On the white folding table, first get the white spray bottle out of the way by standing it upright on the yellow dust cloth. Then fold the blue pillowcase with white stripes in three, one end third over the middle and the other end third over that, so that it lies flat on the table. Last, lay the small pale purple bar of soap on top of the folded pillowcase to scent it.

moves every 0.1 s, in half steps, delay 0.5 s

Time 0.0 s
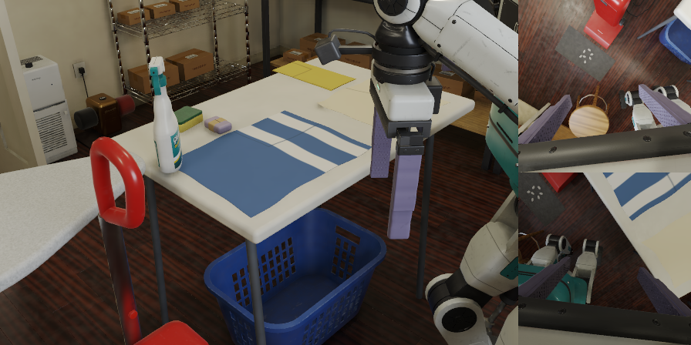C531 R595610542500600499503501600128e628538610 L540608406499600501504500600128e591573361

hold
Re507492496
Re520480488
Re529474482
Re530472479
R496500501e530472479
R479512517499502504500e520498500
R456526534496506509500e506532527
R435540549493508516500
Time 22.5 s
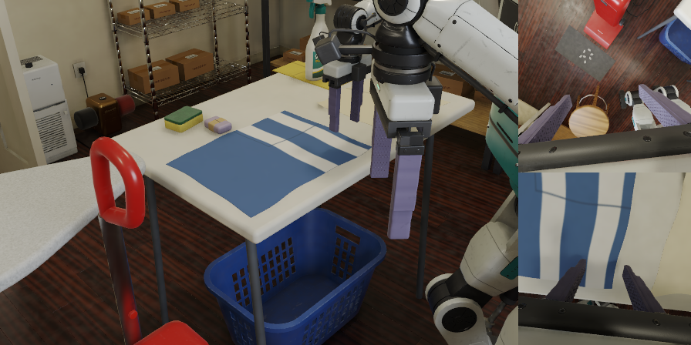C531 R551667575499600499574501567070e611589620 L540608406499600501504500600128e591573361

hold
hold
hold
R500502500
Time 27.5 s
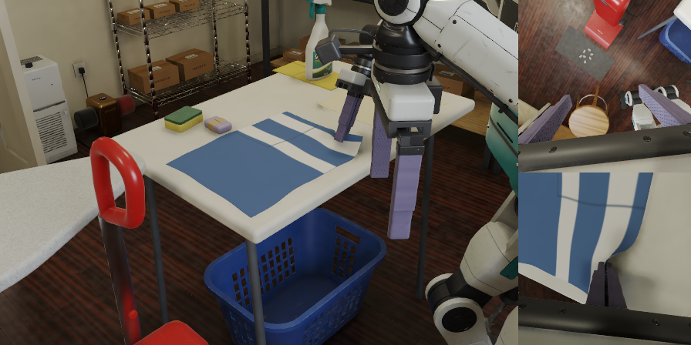C531 R547670571470591473567541562002e629586624 L540608406499600500504500600128e591573361

R448464450534496466500
R447474444531494471500e373478382
R449486441526490476500e397462381
R455498450521484483500e424456393
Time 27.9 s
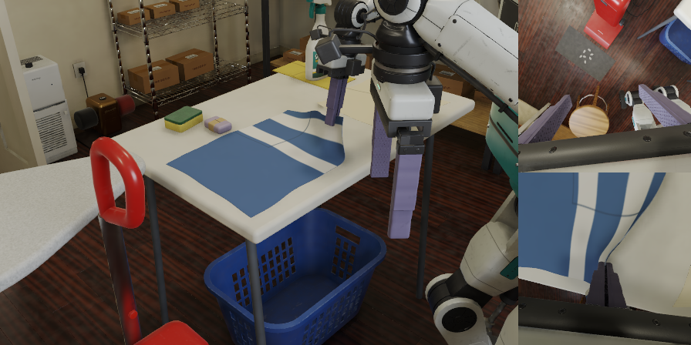C531 R539656566491599491574513567002e600589615 L540608406498600500504500600128e591573361

R465508460516480488500e448464411 Le502496500
R470520463509478494500e467484429
R473526467503478497500
R484518481502486500500
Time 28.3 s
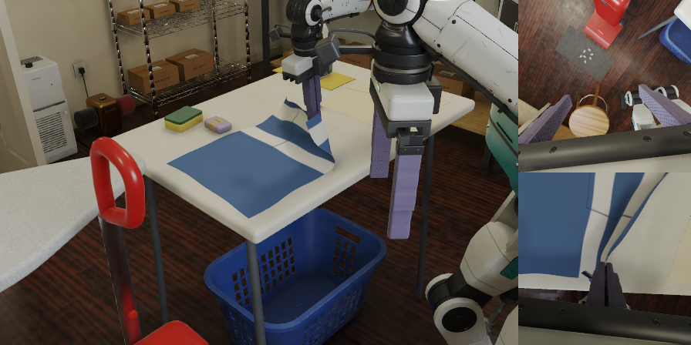C531 R528650554515598514570479568002e572584590 L540608406498600500504500600128e591573361

hold
R500502500
hold
hold
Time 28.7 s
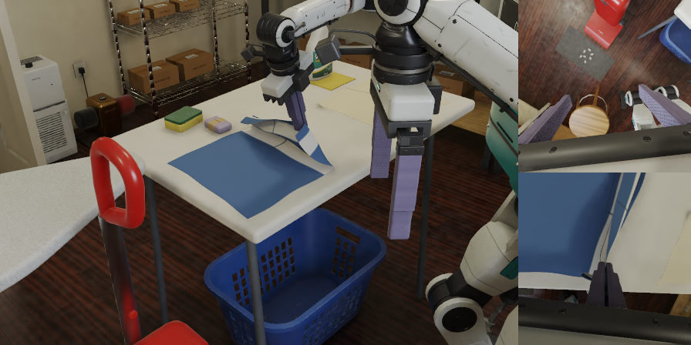C531 R520652545520594527557466575002e563581573 L540608405499600500504500600128e591573361

hold
hold
hold
hold
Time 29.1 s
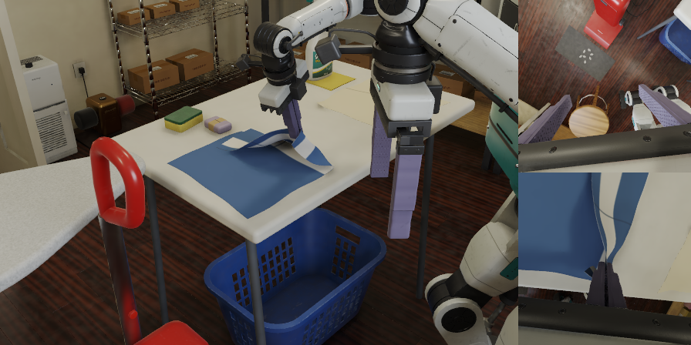C531 R519654544519594529554466577002e563581572 L540608406499600501504500600128e591573361

R485522487491502506500
R470546474480506512500
R472552473475510518500
R479546480476512519500
R486538484479512519500
R491532488483510514500
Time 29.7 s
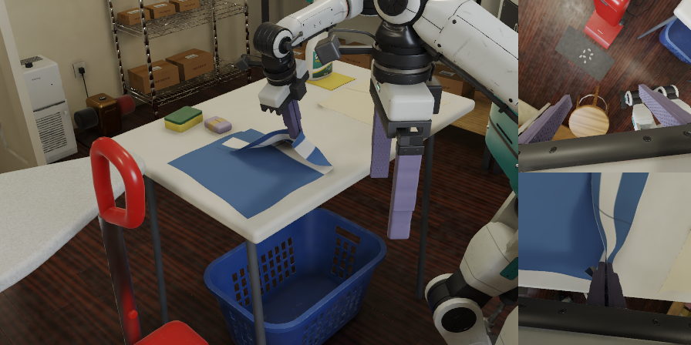C531 R518656543518595526555468577002e563582572 L540608405499600501504500600128e591573361

R496520493490506508500
hold
hold
hold
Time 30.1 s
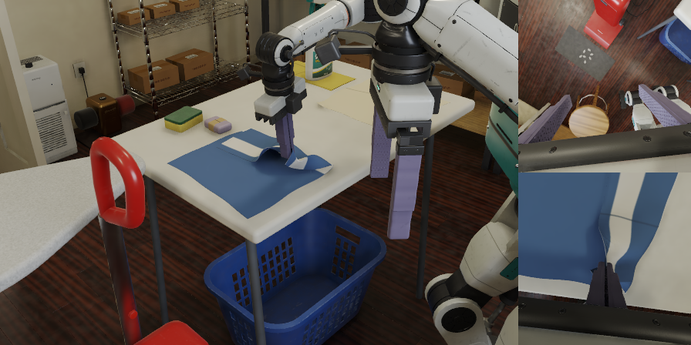C531 R513665538508599511563486576002e565586577 L540608406499600501504499600128e591573361

hold
R500498500500500498500
R507486503496498482500
R513472505491496467500
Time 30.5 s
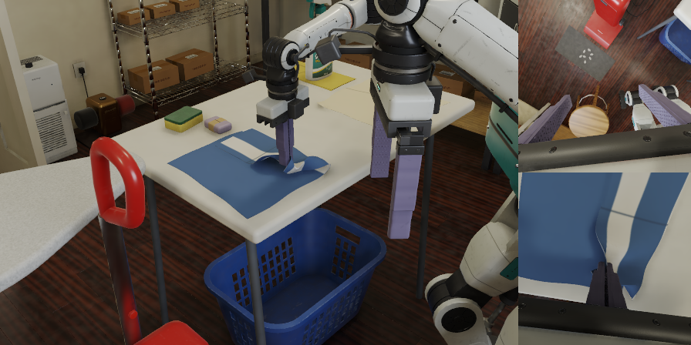C531 R513668537503600504566495575002e567589582 L540608405499600501504499600128e591573361

R517466505488496464500
R519468502486496464500
R514476499484496464500
R509486496483498469500
R505494497488500482500
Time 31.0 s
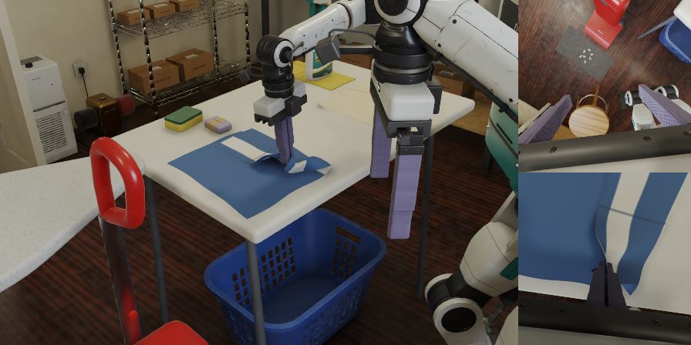C531 R514665538516599501564489576002e565589578 L540608406499600500504500600128e591573361

hold
R500500502
hold
hold
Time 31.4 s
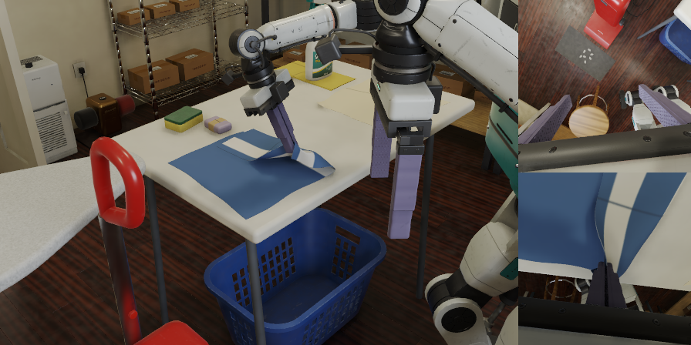C531 R517660537541591490558482579002e561590565 L540608406499600500504500600128e591573361

hold
hold
R498502500
R492512502502502502500
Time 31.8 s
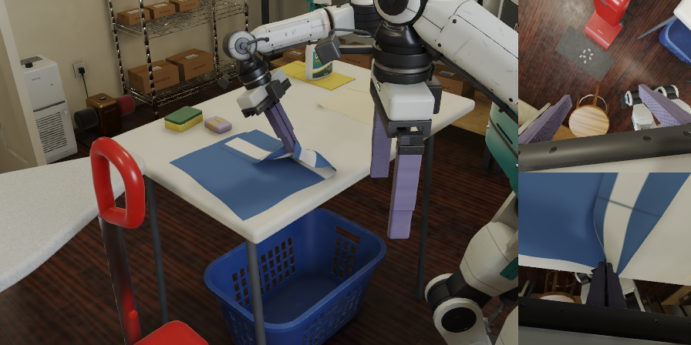C531 R518660537543590489558483579002e561590564 L540608406499600501504500600128e591573361

R484526503503502503500
R478532503501504504500
R476532503498506502500
R480530504499506504500
R485526505501506506500
R489518506
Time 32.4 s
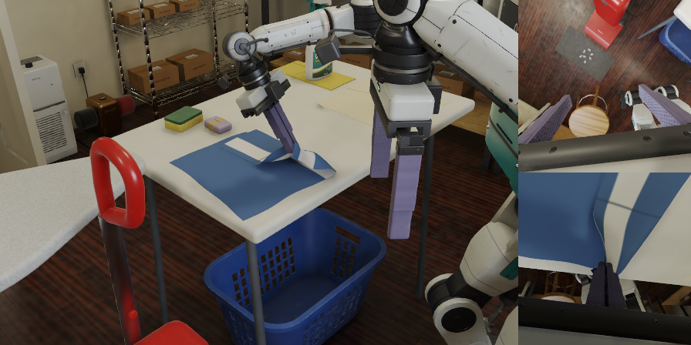C531 R516662538542590489559482579002e560592561 L540608406499600501504500600128e591573361

hold
R498500500502500502500
hold
hold
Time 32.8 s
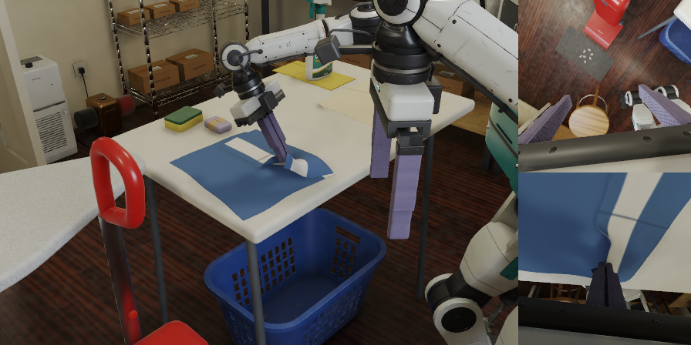C531 R512668538539591487563484576002e560595553 L540608405499600501504500600128e591573361

R501504494513494503500
R502506489530486508500
R499506488541484510500
R498506488541486510500
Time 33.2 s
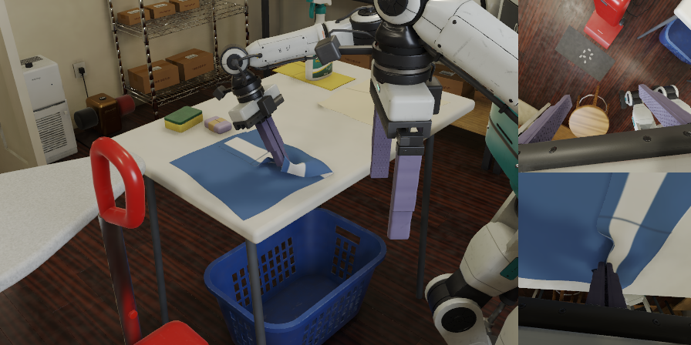C531 R511670539538592487564484575002e560595552 L540608405499600501504500600128e591573361

R496504493526492507500
hold
R498504500
hold
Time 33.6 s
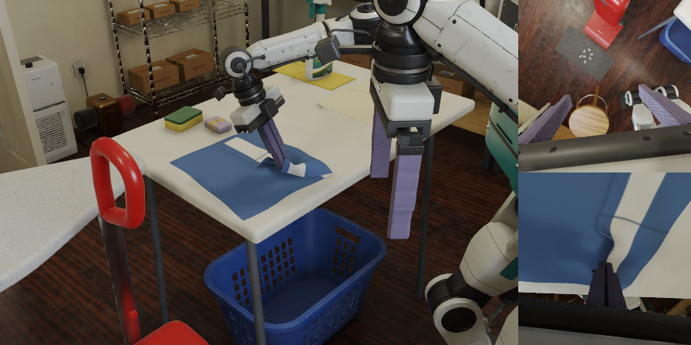C531 R511670538535594503559475577002e559593552 L540608406499600501504500600128e591573361

R500500500500500500500
hold
hold
hold
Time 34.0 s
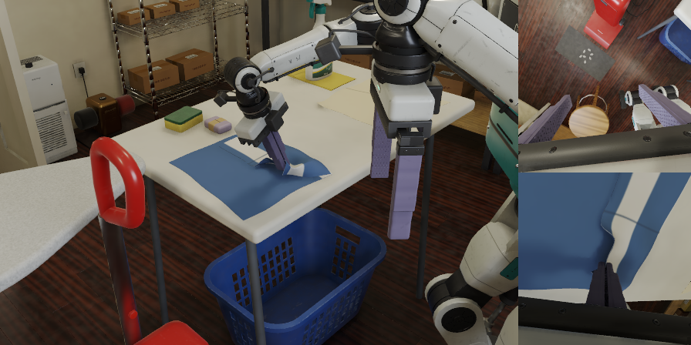C531 R511670536531593520557465575002e559593549 L540608406499600500504500600128e591573361

hold
R500502500500500500538
hold
hold
hold
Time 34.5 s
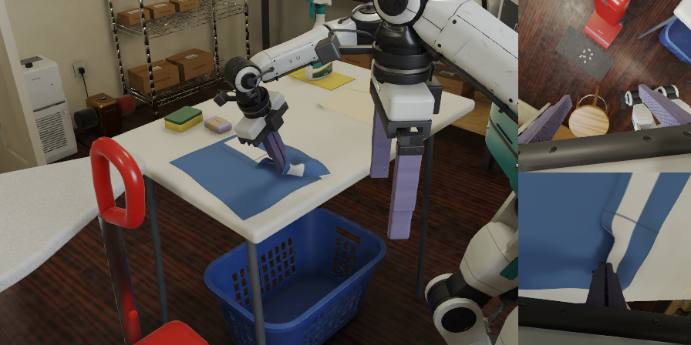C531 R511670536531593520557465575002e559593549 L540608405499600501504500600128e591573361

hold
hold
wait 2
R496494499498500502500
R488472492491500508500
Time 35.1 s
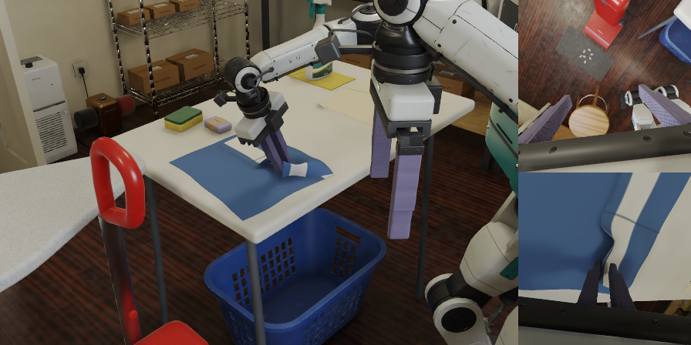C531 R511670536531593520557465575038e559593549 L540608406499600501504500600128e591573361

R483454489487504515508
R481450496487512517500
R482458504491520514512
R488472511496528511500
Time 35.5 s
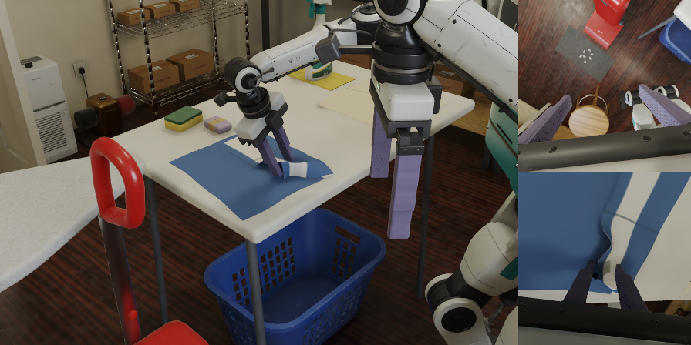C531 R511670536530593520557466575040e559592550 L540608406499600501504500600128e591573361

R495486515500534508518
R500496520501540506500
R501498524501546506511
R500498531502554508500
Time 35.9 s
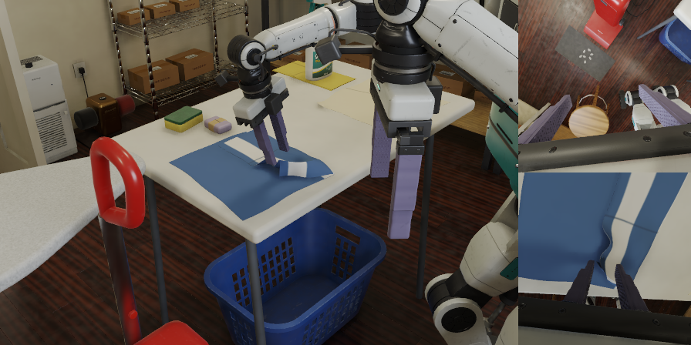C531 R507661535521597511564478574040e560587559 L540608406499600501504499600128e591573361

R501498535504562507512
R502500536504564507500
R500500537504566509511
R498498539504566509500
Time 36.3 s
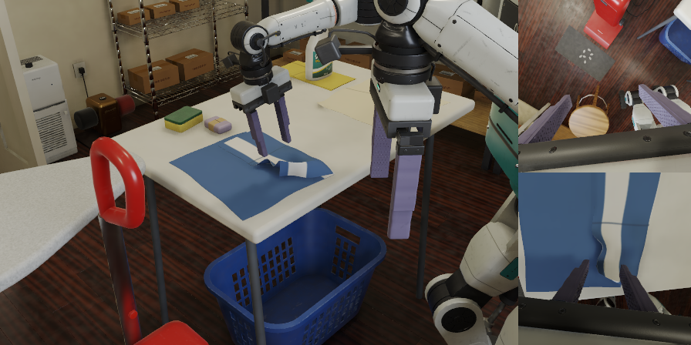C531 R506658540517598505585483549069e562585569 L540608406499600501504499600128e591573361

R500498537504566509512
R500500537504566509500
R500500537502564508511
R500500537502562508500
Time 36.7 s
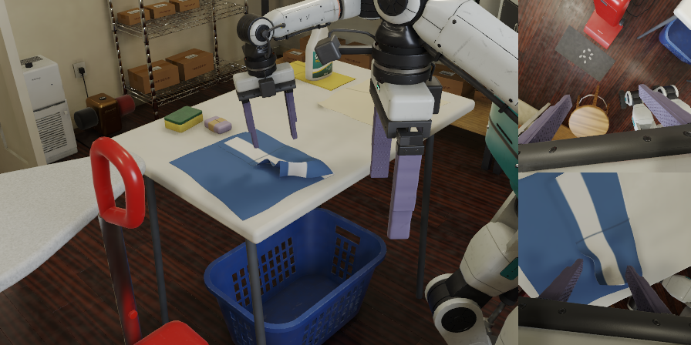C531 R507658548511599501599489504092e566584580 L540608406499600501504499600128e591573361

R499500533504558507505
R500500527503546505500
R500500518503532503500
R500500510500516502500
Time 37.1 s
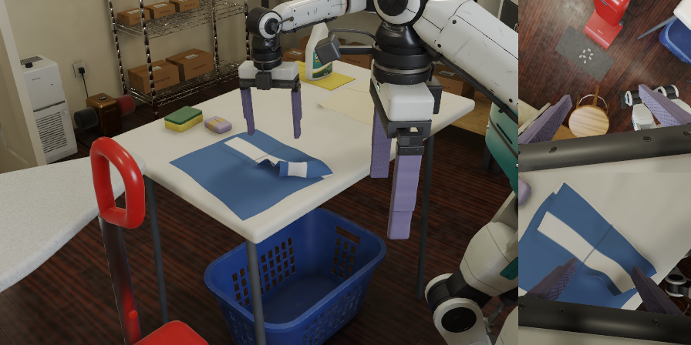C531 R507658555505600500592495461114e570584587 L540608406499600501504499600128e591573361

hold
hold
hold
hold
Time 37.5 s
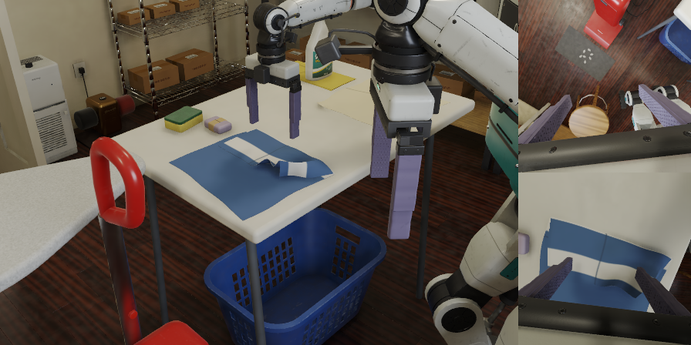C531 R507658561500600500570500429120e574583593 L540608406499600501504499600128e591573361

R498520509
R494538520
R491548526
R489548525
R490546522
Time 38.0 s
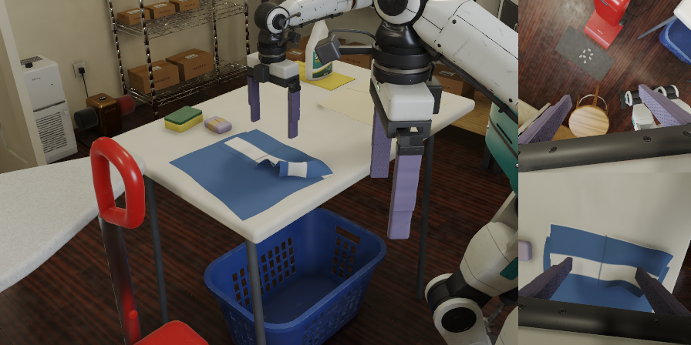C531 R507658562500600500567501426120e574583594 L540608406499600501504500600128e591573361

R492542520
R495534513
R497524505
R500514500
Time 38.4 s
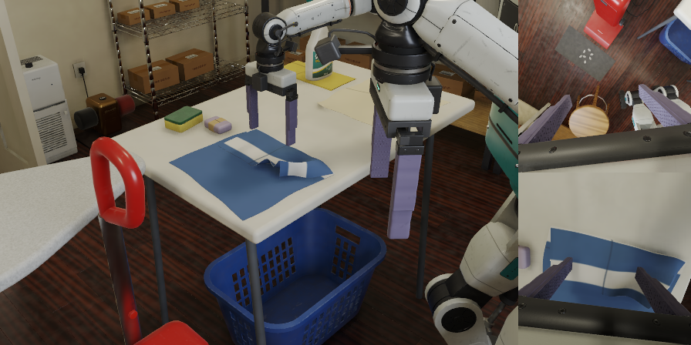C531 R505667567500600500567500426120e574588593 L540608406499600501504500600128e591573361

hold
hold
R500502502
R515504515
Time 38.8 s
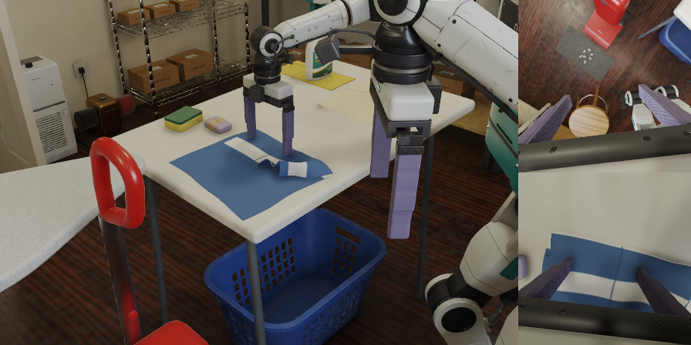C531 R504675570500600500567500426120e574591592 L540608406499600501504500600128e591573361

R533504530
R548504543
R553504548
R554504550
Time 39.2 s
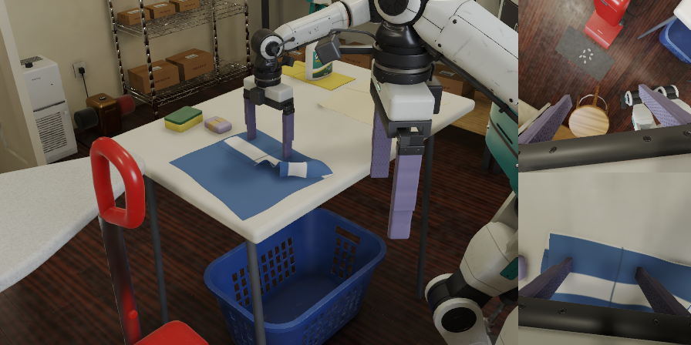C531 R504675570499600501567501426120e574591592 L540608405499600501504500600128e591573361

R553506548
R555506548
R555506550
R555506550
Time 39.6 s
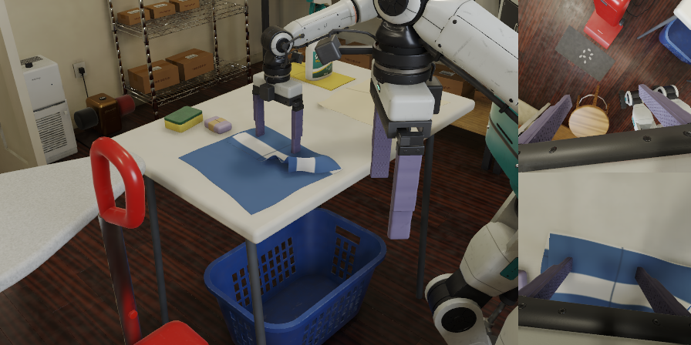C531 R512675577499600501567501426120e582590601 L540608405499600501504499600128e591573361

R555506550
R555506550
R555506550
R553506546
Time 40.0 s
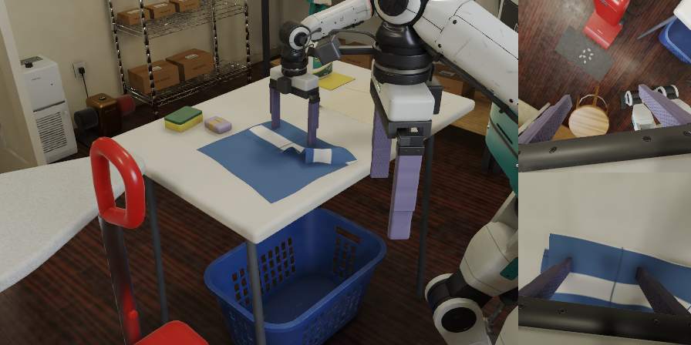C531 R523675587499600500567501426120e593589611 L540608405499600501504499600128e591573361

R550506543
R534506527
R515506513
hold
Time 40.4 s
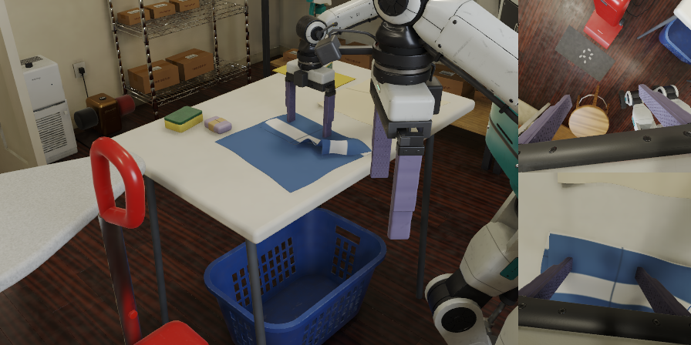C531 R534675597499600500567501426120e604588617 L540608405499600501504499600128e591573361

hold
hold
R502476502500500498476
R502450502502500498490
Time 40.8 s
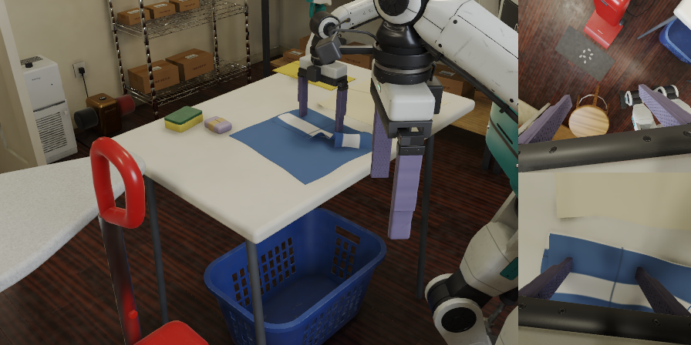C531 R540675603499600500567501426120e611587620 L540608405499600501504499600128e591573361

R500432492503502495460
R499428478508504488460
R493450458514506481460
R488476441519508474460
R485490430524510466460
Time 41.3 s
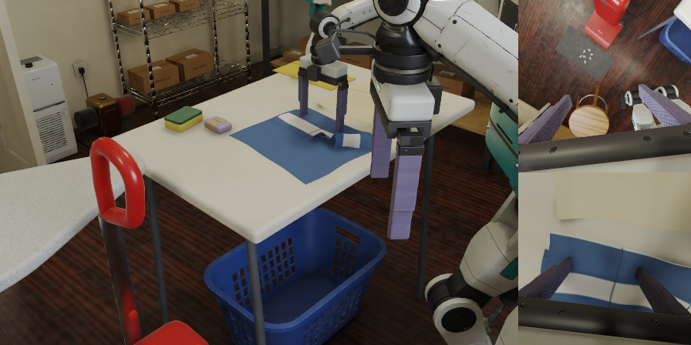C531 R541673603499600500567501426120e611587620 L540608406499600501504500600128e591573361

R484494424525512464460
R485496419527512464460e380500399
R487498421527512464468e389492380 Le500502500
R489508431527512464500e400496368
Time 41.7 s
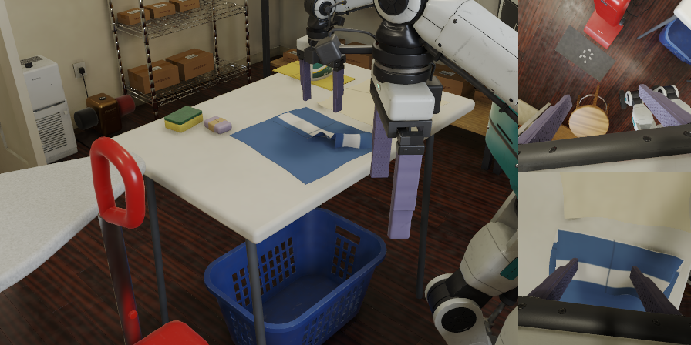C531 R540659597510599508565500424083e600585615 L540608406499600500504500600128e591573361

R493520440526512466500e420510362
R499526457521508473500e444526381
R502526473514506481500e469534411
R504518489508504490500e488522453
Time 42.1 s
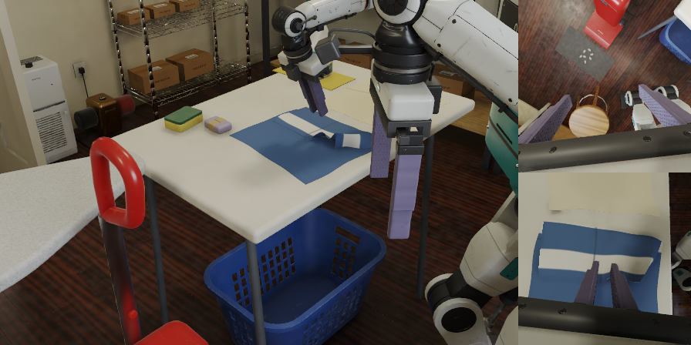C531 R537658580537590524557498418003e574584594 L540608406499600500504500600128e591573361

hold
R498502500
hold
hold
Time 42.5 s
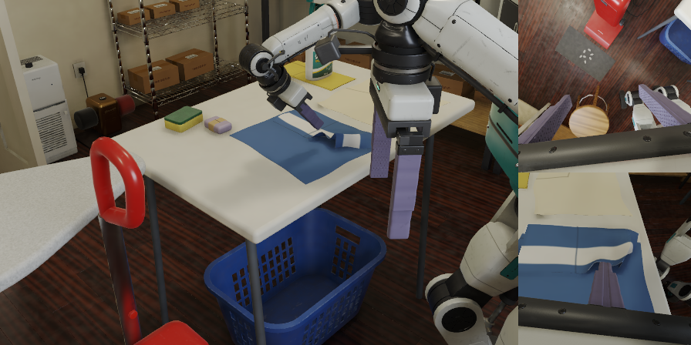C531 R536662569559573535550500414000e562589568 L540608405499600500504500600128e591573361

R500500500500500500540
R501500496500500500540
R506506480500500500540
R513514463500500500540
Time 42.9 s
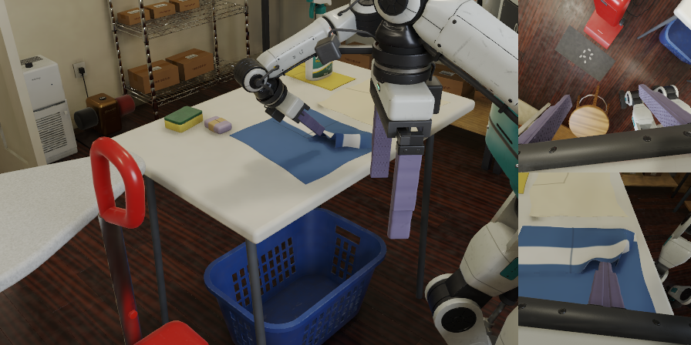C531 R536663568562570536549501413000e561590566 L540608405499600501504500600128e591573361

R515516456500500500540
R517516455500500500540
R518518461500500500530
R520522469
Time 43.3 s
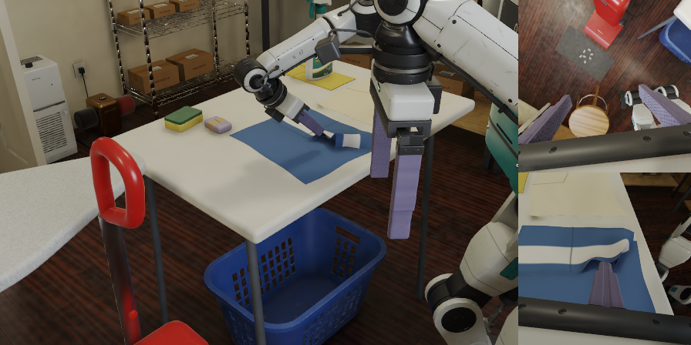C531 R536664567562570535549501413000e561590566 L540608406499600501504500600128e591573361

R521524485498500500500
R524522499
R526516509
R525508513
